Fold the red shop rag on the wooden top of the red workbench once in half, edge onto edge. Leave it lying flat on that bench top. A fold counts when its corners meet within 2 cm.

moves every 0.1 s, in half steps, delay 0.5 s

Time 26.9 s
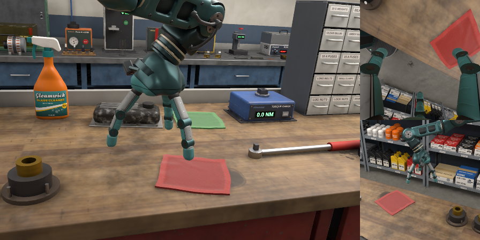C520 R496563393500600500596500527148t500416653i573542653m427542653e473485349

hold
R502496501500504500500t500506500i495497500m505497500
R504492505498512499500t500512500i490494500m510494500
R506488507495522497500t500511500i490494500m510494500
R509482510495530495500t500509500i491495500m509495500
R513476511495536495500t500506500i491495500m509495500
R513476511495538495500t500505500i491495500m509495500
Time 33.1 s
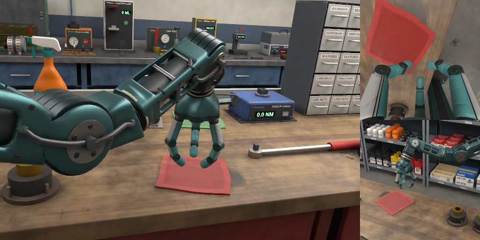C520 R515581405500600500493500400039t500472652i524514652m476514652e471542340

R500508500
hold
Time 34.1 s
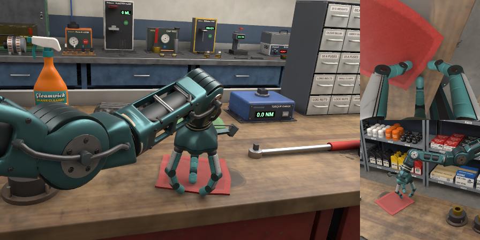C520 R516595406500600501493501400038t500473652i524514652m476514652e471544339

Rt500504500i496498500m504498500
R499504498t500507500i494497500m506496500
R499504498t500510500i491495500m509495500
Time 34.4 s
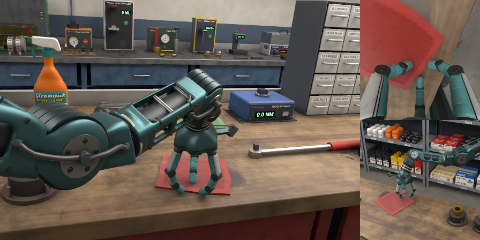C520 R516595406500600501493501400038t500473652i524514652m476514652e470544339

R499506498t500511495i485491493m515491492
Rt500523487i470483480m530483479
R500506500t500530480i463479468m537479467
Rt500526483i469482473m531482473
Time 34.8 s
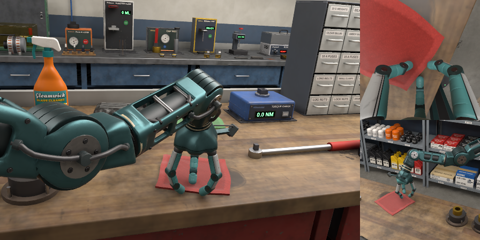C520 R516595406500600501493501400033t500475652i522513652m478513652e470544339

Rt500525484i470483474
hold
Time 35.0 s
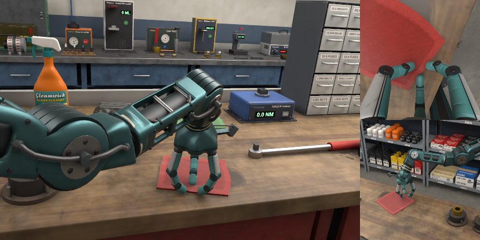C520 R516595406500600501493501400022t500482652i517510652m483510653e470544339

R501486502
R502456508504500501500
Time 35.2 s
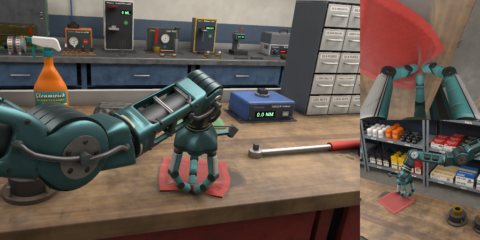C520 R516596406500600501493501400006t500488648i509505648m490505648e470544339

R503440518510500499500
R504446528516500498500
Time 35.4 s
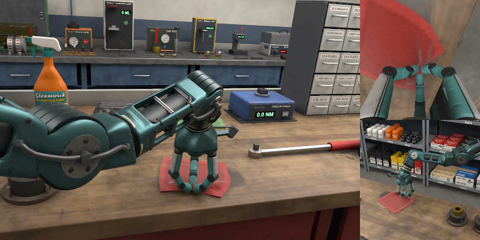C520 R516596406500600500493500400005t500489648i509505648m491505647e471544339

R504462536520500498500
R507474546525500499500
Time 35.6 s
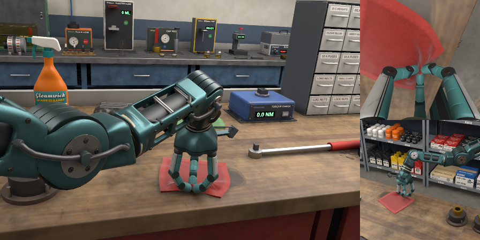C520 R516596406500600500493500400005t500489648i509505648m491505648e471544339

R508486550529502498500
R508496552529500498500
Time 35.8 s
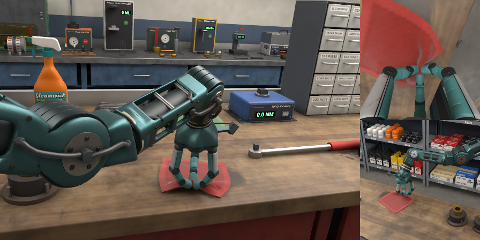C520 R516592407500600502493502400005t500489648i509505648m491505648e471543340

R505508548529500498500
R506514544526500497500
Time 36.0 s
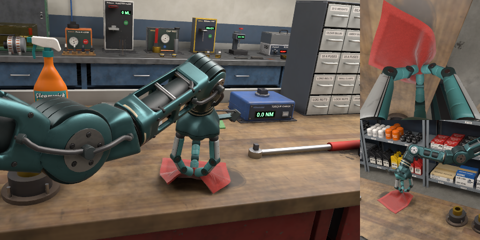C520 R516586409501600507493507400005t500489648i509505648m491505648e471542340

R505526532518500499500
R504532522512500499500
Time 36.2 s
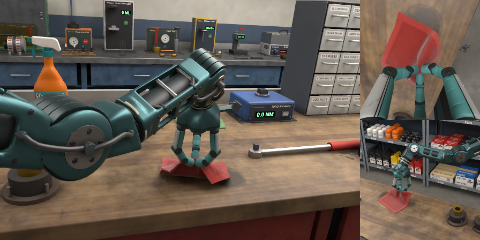C520 R517583416501598518493518402005t500489649i509505648m491505648e472541340

R503532512508500498500
R499522504504500499500
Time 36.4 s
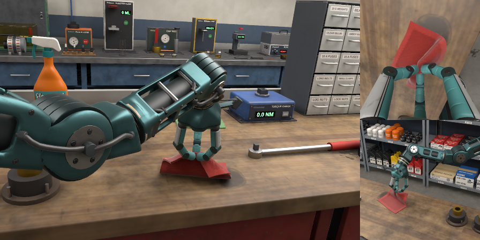C520 R518583420501597526493526404005t500489649i509505648m491505647e472541340

R499508502
hold
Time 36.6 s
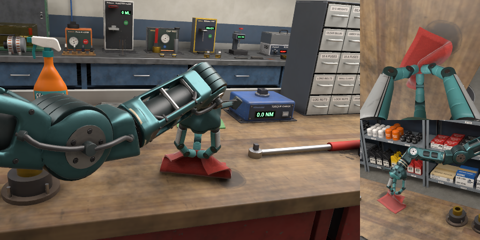C520 R518584425502594535493535407005t500489649i509505648m491505647e472542340

R500500500
hold
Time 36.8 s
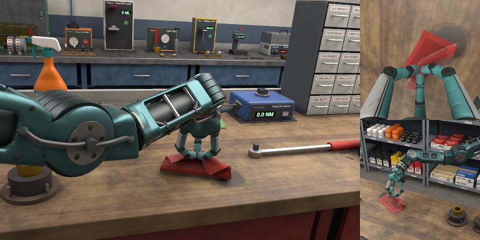C520 R519587428502592539493539408005t500489649i509505648m491505647e472540340

hold
R500498500
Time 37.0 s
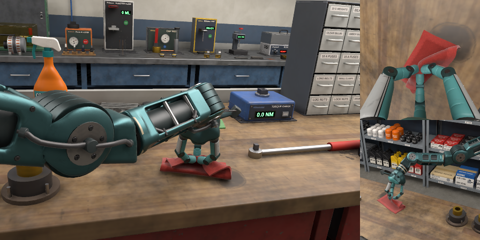C520 R519590429503591540493541409005t500489649i509505648m491505647e472541340

Re499512498
Re499522498
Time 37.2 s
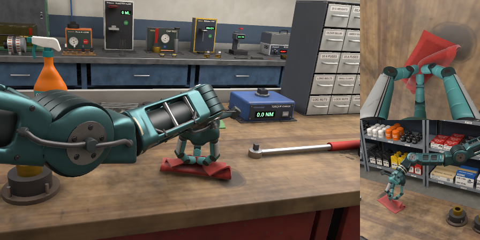C520 R519590429503591540493541409005t500489649i509505648m491505647e472540340

R499500498e499528498
Re500530500
Re500532500
Re502534501
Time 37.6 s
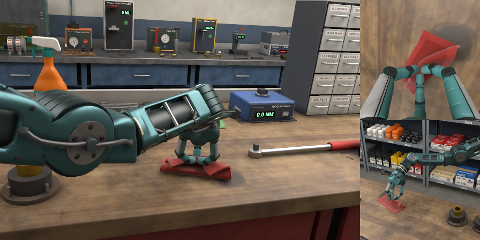C520 R519590429503591541493541409005t500489649i509505648m491505647e472541340

Re502534501
Re503532503
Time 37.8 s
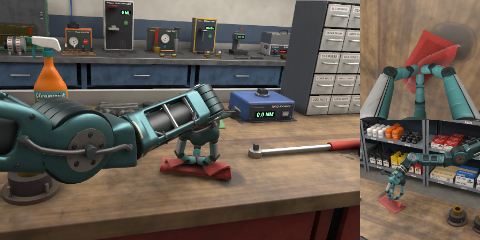C520 R519590429503591541493541409005t500489649i509505648m491505647e472544340

Re503528503
R500500500e503524503
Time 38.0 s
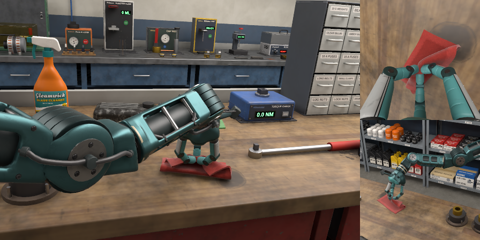C520 R519590429503591540493541409005t500489649i509505648m491505647e472546340

Re503520503
Re502516501
